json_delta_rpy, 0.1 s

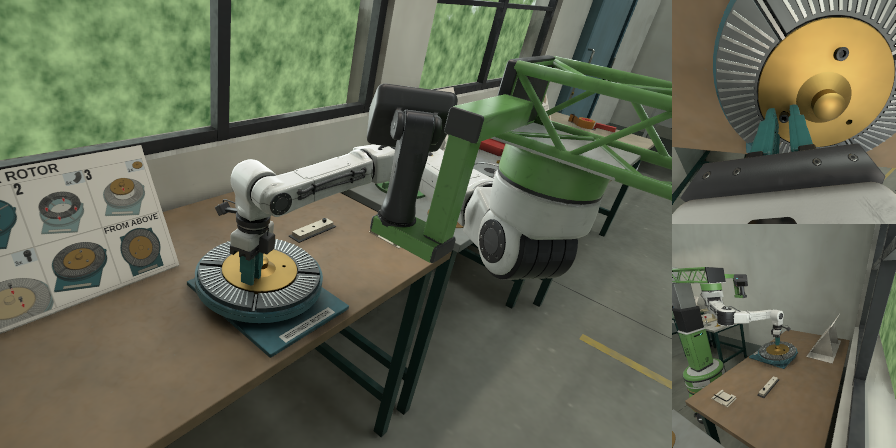R 811 124 83, -1 0 -100, 32 -95 0, 19. Base. Camera 169 664 700, 54 -68 -49, -73 -67 13

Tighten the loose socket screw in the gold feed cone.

{"arm": {"position": {"x": -0.8, "y": -0.3, "z": -0.1}, "rotation": {"roll": 0.0, "pitch": 0.0, "yaw": 11.8}, "grip": 0.08}}
